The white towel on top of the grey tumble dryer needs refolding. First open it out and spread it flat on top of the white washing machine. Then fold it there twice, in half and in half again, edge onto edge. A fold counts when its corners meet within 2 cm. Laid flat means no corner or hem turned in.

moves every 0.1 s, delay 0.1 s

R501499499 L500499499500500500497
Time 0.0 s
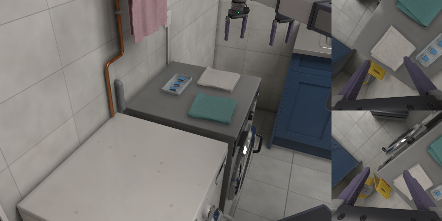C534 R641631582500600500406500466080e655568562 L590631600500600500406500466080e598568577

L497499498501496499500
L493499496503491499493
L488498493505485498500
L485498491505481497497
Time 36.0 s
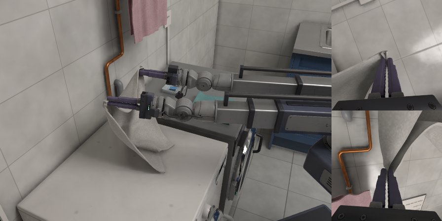C534 R476622498402488517483500401004e562629484 L453622443401488509514405528004e539629435

R489467509523505511500 L474466486495497516500
R491462507520505514500 L474461486497497518500
R492459506518506516500 L475458484498496520500
R493456505516506518500 L477456481499496521500
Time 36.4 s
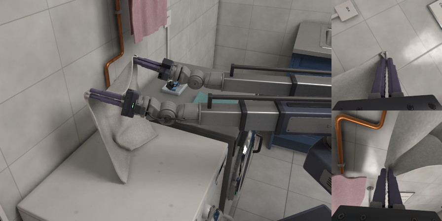C534 R472609501407467517474527407004e554629487 L442609437406467506533413535004e524629432

R495458503513505518500 L480458481499496521500
R497465502510504515500 L485464483499497518500
R499476501507503511500 L491474489499497513500
R501486501 L497486495
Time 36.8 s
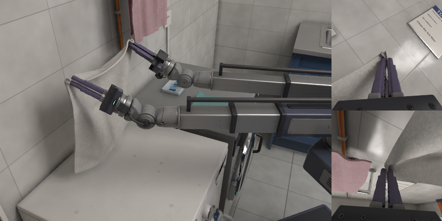C534 R469595502418445515461535415004e545629489 L434595430417444502552424539004e510629428

hold
L502497500500500501500
hold
hold
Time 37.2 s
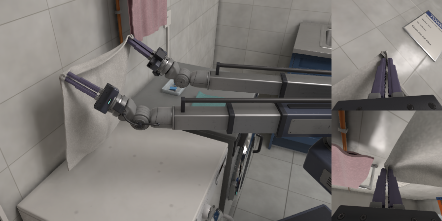C534 R469593502420442515459535416004e544629489 L433593429419442502554426540004e510629428

hold
hold
hold
hold
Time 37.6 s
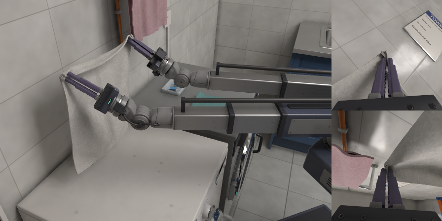C534 R469593502420442515459535416004e544629489 L433593429419442502554426540004e510629428

hold
hold
R497510503500501494500 L500509502500500494500
R494523505500502486500 L498523502500500487500
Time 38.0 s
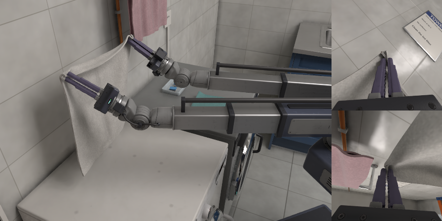C534 R469593502420442515459535416004e544629489 L433593429419442502554426540004e510629428

R494535505501503480500 L499534502499500481500
R498542502503504477500 L501542501499500478500
R508547497504503475500 L509547496499500476500
R519546491505502476500 L519546491498499477500
